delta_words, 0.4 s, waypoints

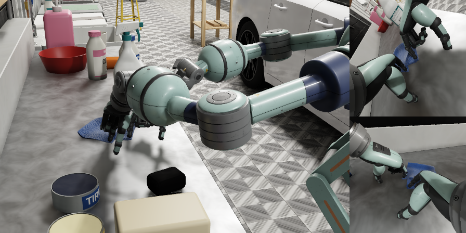R -86 501 1117, -13 83 -54, -95 6 31, 54, tips 15 0 124, 16 94 126, 7 44 74, -10 40 66. L -168 502 1062, -24 96 -14, 30 -7 -95, 53, tips 15 0 124, 15 -93 125, 6 -44 74, -10 -40 66. Camera 1419, 0 37 93, 100 1 0

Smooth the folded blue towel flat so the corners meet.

R down 4 tipaway 0 close 1t500500500i499499500m500499499r500500500 L right 12 down 2 away 1 tipaway 0 open 1t500499500i501500500r500500500
